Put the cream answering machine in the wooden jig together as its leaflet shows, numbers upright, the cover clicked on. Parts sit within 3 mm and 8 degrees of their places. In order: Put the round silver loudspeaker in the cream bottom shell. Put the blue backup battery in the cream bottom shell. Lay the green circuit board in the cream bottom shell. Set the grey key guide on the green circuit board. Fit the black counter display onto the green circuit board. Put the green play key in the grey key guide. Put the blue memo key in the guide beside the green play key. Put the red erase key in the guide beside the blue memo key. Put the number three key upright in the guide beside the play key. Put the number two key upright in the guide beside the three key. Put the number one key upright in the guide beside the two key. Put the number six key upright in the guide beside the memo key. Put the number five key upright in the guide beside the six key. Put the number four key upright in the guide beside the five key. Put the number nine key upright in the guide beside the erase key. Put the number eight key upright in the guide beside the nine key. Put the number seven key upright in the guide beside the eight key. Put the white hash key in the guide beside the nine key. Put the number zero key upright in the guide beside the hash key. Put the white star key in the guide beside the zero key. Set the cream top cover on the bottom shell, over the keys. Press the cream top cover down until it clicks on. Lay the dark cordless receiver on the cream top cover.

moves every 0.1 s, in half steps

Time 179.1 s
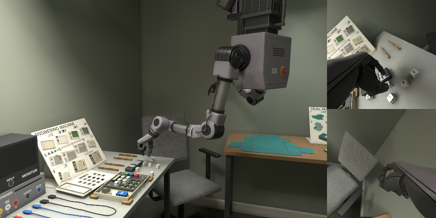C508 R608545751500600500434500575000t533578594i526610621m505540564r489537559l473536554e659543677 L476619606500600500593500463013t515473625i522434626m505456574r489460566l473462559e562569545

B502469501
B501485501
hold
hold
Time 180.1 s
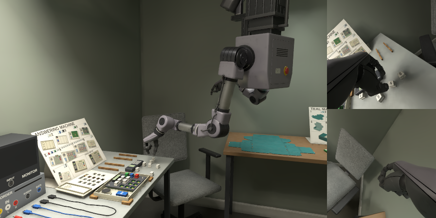C508 R613545756500600500434500575000t533578594i526610621m505540564r489537559l473536554e665543683 L482619611500600500593500464013t515473625i522434626m505456574r489460566l473462559e568569551

L500524500
L500548500500502500500
L502554499
L500546500
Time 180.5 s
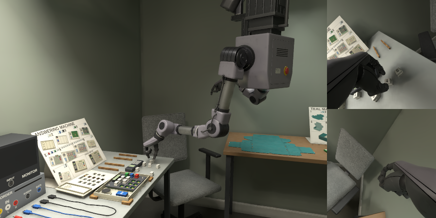C508 R613545756500600500434500575000t533578594i526610621m505540564r489537559l473536554e665543683 L482627611500600500593500463013t515473625i522434626m505456574r489460566l473462559e568569552

L500528500
hold
hold
Lt500496500i500502500
Lt500493500i500505500
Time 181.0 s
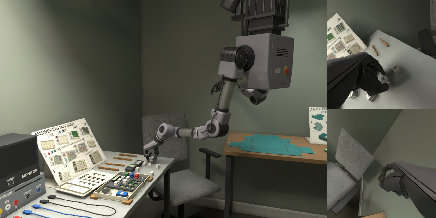C508 R613545756500600500434500575000t533578594i526610621m505540564r489537559l473536554e665543683 L482630611500600500593500463012t515473625i522435626m505456574r489460566l473462559e568569553

hold
Lt500494500i500505500
Lt500494500i500505500
Lt500498500i500502500
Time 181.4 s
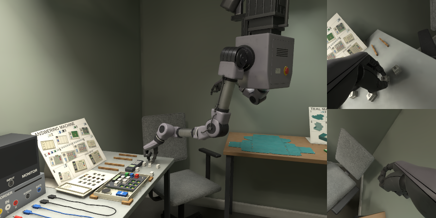C508 R613545756500600500434500575000t533578594i526610621m505540564r489537559l473536554e665543683 L482630611500600500593500463003t515466625i522439626m505456574r489460566l473462559e568569553

Lt501495498i500505498m500500499
Lt501494497i500506497m500500497r500500497l500500498
L500498500t501491497i499508497
L500476500i499507498m500500497r500500497l500500497
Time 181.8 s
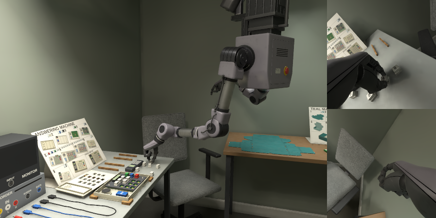C508 R613545756500600500434500575000t533578594i526610621m505540564r489537559l473536554e665543683 L482630611500600500593500463002t515465624i522440625m505456572r489460563l473462558e568569552

L499452496m500500497r500500497
L493440481500498500500m500500497l500500498
L487442462503496501500
L476464432503492501500t502493499m500500497r500499498l500499498
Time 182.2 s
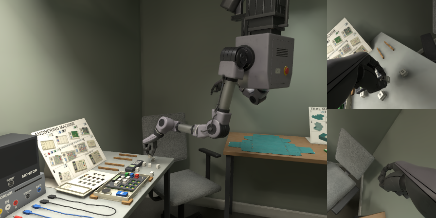C508 R613544756500600500434500575000t533578594i526610621m505540564r489537559l473536554e665543683 L481619607499600501593501464001t514464624i522440626m505456568r489460561l473462555e568569547

L466486404503488503500
L463498390504486505500
L464500392504486505500
L464500392501484504500
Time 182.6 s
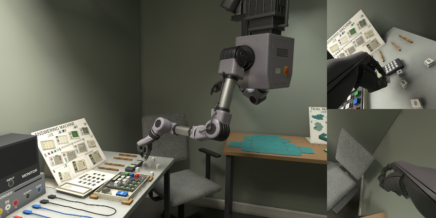C508 R613545756500600500434500575000t533578594i526610621m505540564r489537559l473536554e665543683 L473617586496600503596505473001t514465625i522440626m505456566r488459559l473461554e562565526

L462500393502486506500
L463502390502486506500
L464502392502486506500
L461500391502486506500
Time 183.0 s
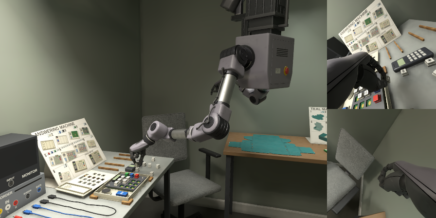C508 R613545756500600500434500575000t533578594i526610621m505540564r489537559l473536554e665543683 L465617563492600504598509484001t514465625i522440626m505456566r488459559l473461554e556556507

L463500390502486506500
L464500392502486506500
L464500392502486506500
L464504394502486506500
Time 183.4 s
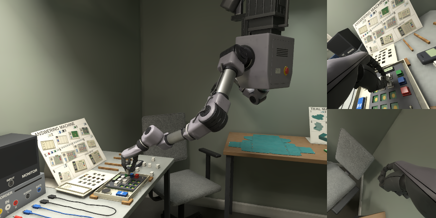C508 R613545756500600500434500575000t533578594i526610621m505540564r489537559l473536554e665543683 L457617540488599505599513494001t514465625i522440626m505456566r488459559l473461554e551544492

L468514403502486506500
L480532439
L492544477
L500532500
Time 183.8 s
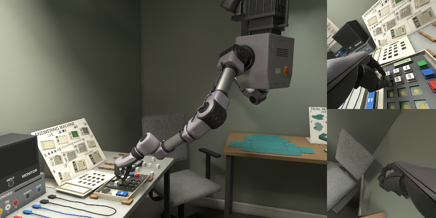C508 R613545756500600500434500575000t533578594i526610621m505540564r489537559l473536554e665543683 L452623526485599505599515500001t514465625i522440626m505456566r488459559l473461554e550543492

hold
hold
hold
hold
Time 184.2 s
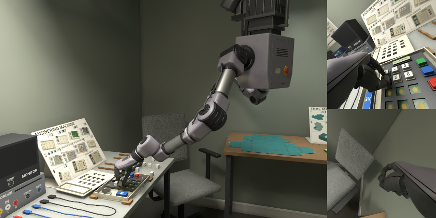C508 R613545756500600500434500575000t533578594i526610621m505540564r489537559l473536554e665543683 L452625526485599505599515500001t514465625i522440626m505456566r488459559l473461554e550544493

hold
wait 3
L502502499500498500500
L502506499500496500500
L502508499
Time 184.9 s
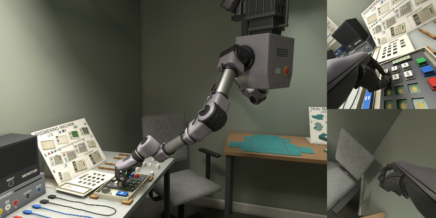C508 R613545756500600500434500575000t533578594i526610621m505540564r489537559l473536554e665543683 L453625526485599505599515502001t514465625i522440626m505456566r488459559l473461554e551545494

L502506499
L502504499t503493498i499508498
L504504499t501494498
L502504499
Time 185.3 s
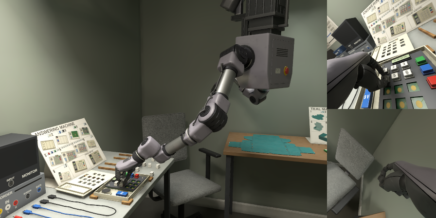C508 R613545756500600500434500575000t533578594i526610621m505540564r489537559l473536554e665543683 L453626526485599505599515502000t515463625i521442626m505456566r488459559l473461554e551545494

L500504500t500496499i500504499
Lt500499500i500501500
L500502500t501501500i500499500
Li500499500
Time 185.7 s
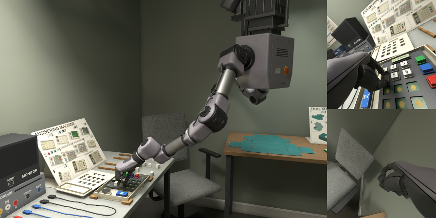C508 R613545756500600500434500575000t533578594i526610621m505540564r489537559l473536554e665543683 L453627526485599505599515502001t515464625i522441626m505456566r488459559l473461554e551546495

Lt501501500i500499500
hold
Lt500503500i500498499
Lt501507500i501494499m500500502r500501502l500500502
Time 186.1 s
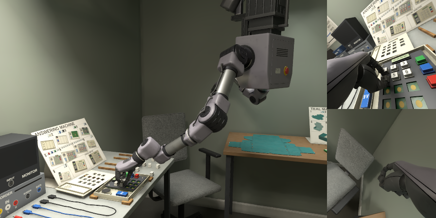C508 R613545756500600500434500575000t533578594i526610621m505540564r489537559l473536554e665543683 L453627526485599505599515502004t515467625i522439626m505456566r488459559l473461554e551546495

Lt501508499i501493499m500500505r500501504l500501503
Lt500505499i500496500m500500506r500501505l500501504
L500498500t500501500m500500505r500500504l500501503
L502492499m500500503r500500503l500500502
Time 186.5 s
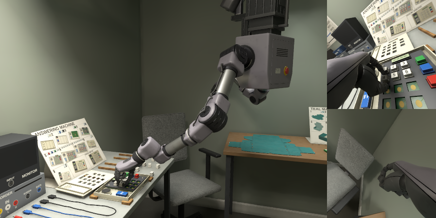C508 R613545756500600500434500575000t533578594i526610621m505540564r489537559l473536554e665543683 L453627526485599505599515502012t515472624i522434625m505456572r489460564l473462558e551546495

L502486499i500501500m500500502l500500502
L501480497i500502500
L502480499r500500501
L500488500
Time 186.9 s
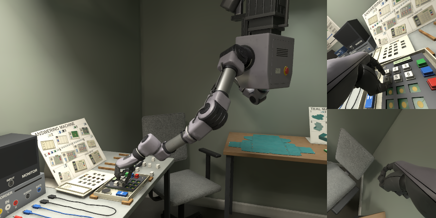C508 R613545756500600500434500575000t533578594i526610621m505540564r489537559l473536554e665543683 L454623526485599505599515502011t515472625i522435625m505456574r489460566l473462560e551542491

hold
hold
hold
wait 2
L510488522499490498500t500502500i500498501
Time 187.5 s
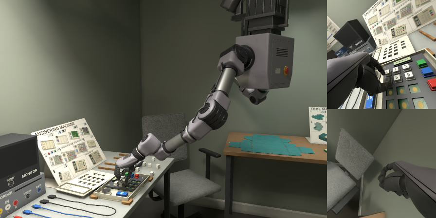C508 R613545756500600500434500575000t533578594i526610621m505540564r489537559l473536554e665543683 L454622526485599504599515503011t515472625i522436625m505456574r489460566l473462560e550542491

L521476548499482496500t499503500i500497501
L534482577501472496500i500497500
L539494592501466496500t500502500
L543500604500462494500
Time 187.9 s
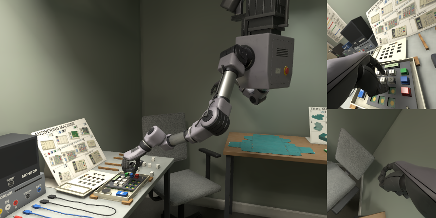C508 R613545756500600500434500575000t533578594i526610621m505540564r489537559l473536554e665543683 L461619542487599502596512524015t515475625i522433626m505456574r489460566l473462560e554550498

L543500604500462494500
L544500605500460494500
L543500604500460494500
L544500605500460494500
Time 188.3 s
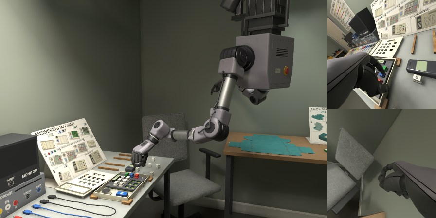C508 R613545756500600500434500575000t533578594i526610621m505540564r489537559l473536554e665543683 L470619564492600499586508551016t515475625i522432625m505456574r489460566l473462560e561564524

L543500604501462496500
L543502604501462496500
L542502602501462496500
L542500602502462495500
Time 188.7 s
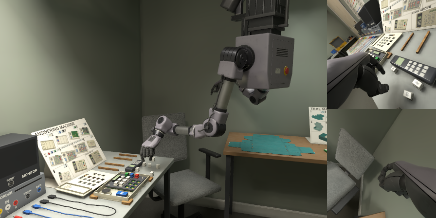C508 R613545756500600500434500575000t533578594i526610621m505540564r489537559l473536554e665543683 L480619586495600498568505573016t515475625i522432625m505456574r489460566l473462560e564568552

L544500599502462495500
L544500599502462495500
L540500594502464495500
L534500577502470495500
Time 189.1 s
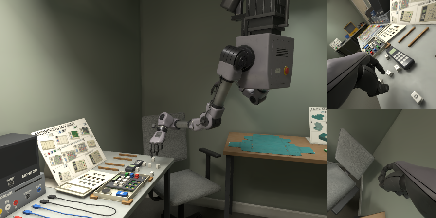C508 R613545756500600500434500575000t533578594i526610621m505540564r489537559l473536554e665543683 L489619606499600499546501589016t515475625i522432625m505456574r489460566l473462560e564563575

L524498557503478497500
L513500529
hold
hold
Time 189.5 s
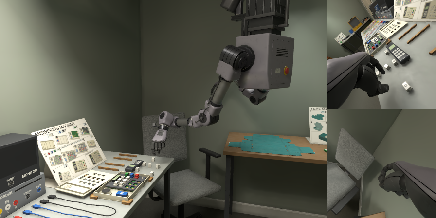C508 R613545756500600500434500575000t533578594i526610621m505540564r489537559l473536554e665543683 L491619612500600500540500592016t515475625i522432625m505456574r489460566l473462560e563559582

hold
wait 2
L499502498500498500500
hold
hold
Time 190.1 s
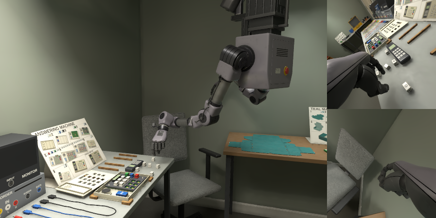C508 R613545756500600500434500575000t533578594i526610621m505540564r489537559l473536554e665543683 L491620611500600500539500592016t515475625i522432625m505456574r489460566l473462560e562559582

hold
B502501505
B510505518
B520509536
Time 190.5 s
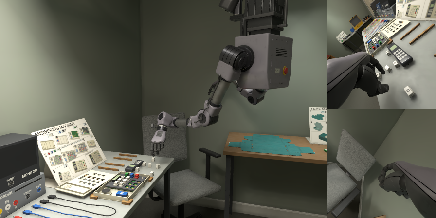C508 R605545757500600500431500572000t533578594i526610621m505540564r489537559l473536554e662543684 L488620608500600500536500593016t515475625i522432625m505456574r489460566l473462560e561559581

B528513551
B532516559
B533517561
B529514553
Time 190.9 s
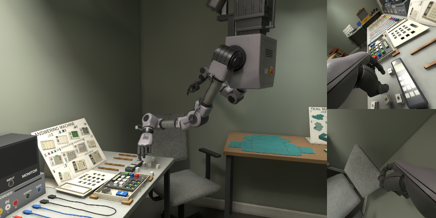C508 R559545754500600500420500560000t533578594i526610621m505540564r489537559l473536554e630543692 L470619588500600501519500598016t515475625i522432625m505456574r489460566l473462560e547559574

B522510540
B511505521
hold
hold
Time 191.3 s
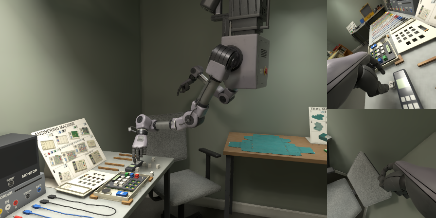C508 R545545752500600500417500555000t533578594i526610621m505540564r489537559l473536554e614543694 L465620581500600501514499599016t515475625i522432625m505456574r489460566l473462560e541559570

hold
hold
hold
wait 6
L501500502
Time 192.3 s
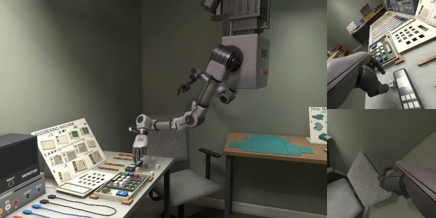C508 R546545752500600500417500555000t533578594i526610621m505540564r489537559l473536554e615543694 L465620581500600500514500599016t515475625i522432625m505456574r489460566l473462560e542559571

hold
hold
hold
L500522500
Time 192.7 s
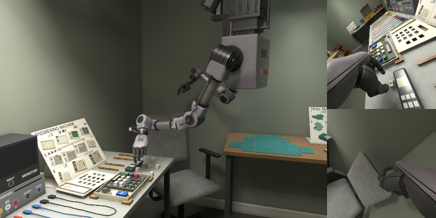C508 R546545752500600500417500555000t533578594i526610621m505540564r489537559l473536554e615543694 L465620581500600500514500599016t515475625i522432625m505456574r489460566l473462560e542559571

L501546502
L501552502
L499542503
L498526501
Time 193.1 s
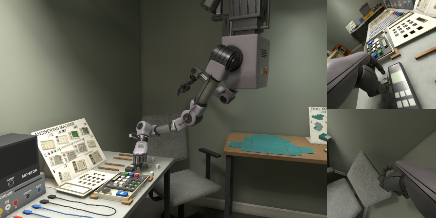C508 R546545752500600500417500555000t533578594i526610621m505540564r489537559l473536554e615543694 L465630581500600500514500599016t515475625i522432625m505456574r489460566l473462560e539557572

hold
hold
L500500500t500497500i500501500
Lt500493500i500505500
hold
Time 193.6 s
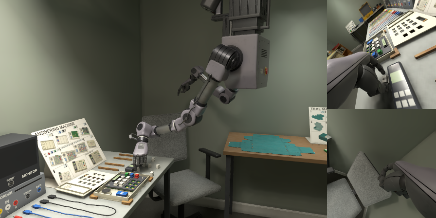C508 R546545752500600500417500555000t533578594i526610621m505540564r489537559l473536554e615543694 L465630581500600500514500599013t515473625i522433626m505456574r489460566l473462560e539557572

Lt500494500i500505500
Lt500495500i500505500
Lt500499500i500501500
Lt501495498i500504498m500500499r500500499l500500499
Lt501494498i500505498m500500497r500500497l500500497
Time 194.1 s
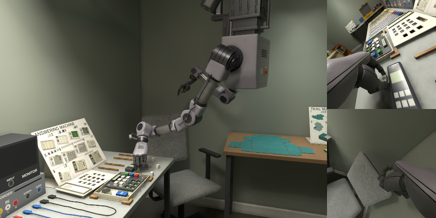C508 R546545752500600500417500555000t533578594i526610621m505540564r489537559l473536554e615543694 L465630581500600500514500599006t515468625i522437626m505456574r489460566l473462560e539557572

L500496500t501492498i500507498
L500476500m500500497r500500497
L500454500500502500500t500494498m500500497r500500497l500500498
L501448496498510501500m500500497l500500498
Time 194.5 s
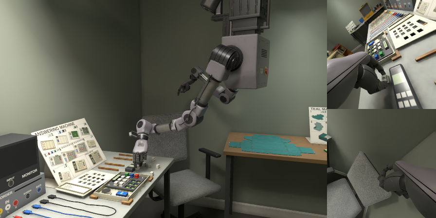C508 R546545752500600500417500555000t533578594i526610621m505540564r489537559l473536554e615543694 L465625581500600500514500599005t515467624i522438626m505456570r489460562l473462557e540558571

L500454489498522501500t501494498m500500497r500500497l500500498
L501468485498532501500
L500480481498536501500
L498490482498538501500t502494499m500500499r500499499l500499499
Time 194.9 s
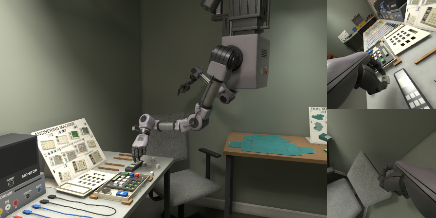C508 R546545752500600500417500555000t533578594i526610621m505540564r489537559l473536554e615543695 L465618579499600499534501594005t514467624i522438625m505456567r489460559l473462555e548563567

L498496482498540501500
L500498481499540503500
L500500481499540503500
L500500481499540503500
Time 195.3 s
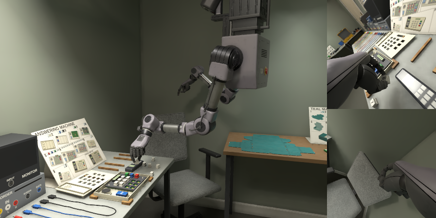C508 R546545752500600500417500555000t533578594i526610621m505540564r489537559l473536554e615543695 L465617575498600499560502580005t515467624i522438625m505456566r488459559l473461554e555566560

L500500481499538503500
L500500481499538503500
L500500483499538503500
L500500481501540502500
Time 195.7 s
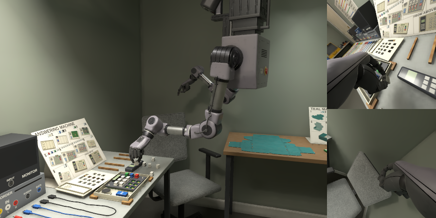C508 R546545752500600500417500555000t533578594i526610621m505540564r489537559l473536554e615543695 L465617571496600498580504559005t515467624i522438625m505456566r488459559l473461554e561569551

L500500481501540502500
L500500481501538504500
L500500481501538504500
L500500481501538502500
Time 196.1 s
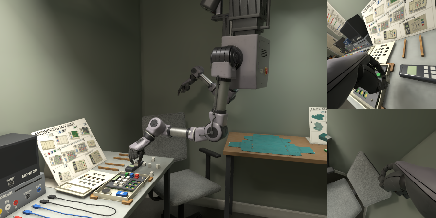C508 R546545752500600500417500555000t533578594i526610621m505540564r489537559l473536554e615543695 L465617567494600500594506533005t515467624i522438625m505456566r488459559l473461554e565570540

L500500481501540502500
L500500481501540502500
L499500479501538502500
L498500482501538502500
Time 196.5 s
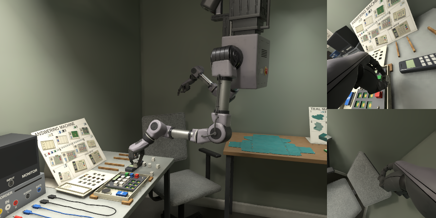C508 R546545752500600500417500555000t533578594i526610621m505540564r489537559l473536554e615543695 L464617563493600502600507505005t515467624i522438625m505456566r488459559l473461554e566569528

L498500482501538502500
L500500481503538501500
L499500479503540501500
L499500479503540501500
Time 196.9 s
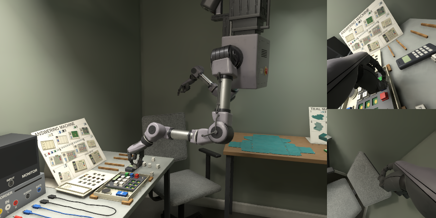C508 R546545752500600500417500555000t533578594i526610621m505540564r489537559l473536554e615543695 L464617559493600504597508476005t515467624i522438625m505456566r488459559l473461554e564566515

L500498481503538501500
L500498481503538501500
L499500479503538501500
L497500480503540501500
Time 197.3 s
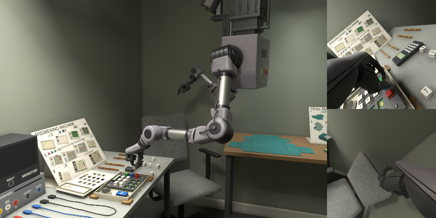C508 R546545752500600500417500555000t533578594i526610621m505540564r489537559l473536554e615543695 L464617555493599508586510450005t515467624i522438625m505456566r488459559l473461554e560560502

L497500480503540501500
L497500480503540501500
L500500481503538501500
L500500481502538499500
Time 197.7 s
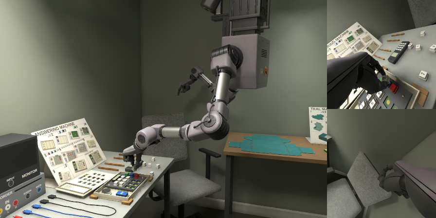C508 R546545752500600500417500555000t533578594i526610621m505540564r489537559l473536554e615543694 L464617551494599511567512427005t515467624i522438625m505456566r488459559l473461554e552553492

L498500482502538499500
L495500480502540499500
L497500480502540499500
L499500479502540499500
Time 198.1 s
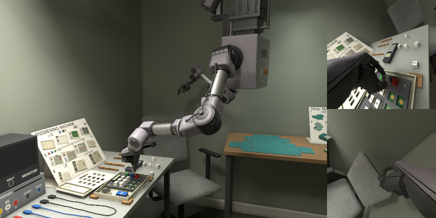C508 R546545752500600500417500555000t533578594i526610621m505540564r489537559l473536554e615543694 L463617547497599513544513411005t515467624i522438625m505456566r488459559l473461554e543546488

L500500481502540499500
L498500482502540499500
L498500482504540499500
L498506482501538497500
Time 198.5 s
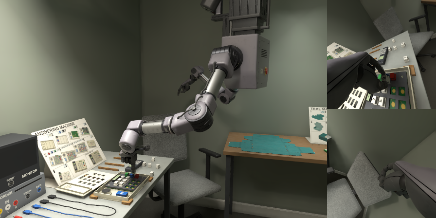C508 R546545752500600500417500555000t533578594i526610621m505540564r489537559l473536554e615543694 L463617543501599515516514402005t515467624i522438625m505456566r488459559l473461554e536544490

L496514482501536497500
L499530490501524497500
L501540496500512500500
L502530499500504500500
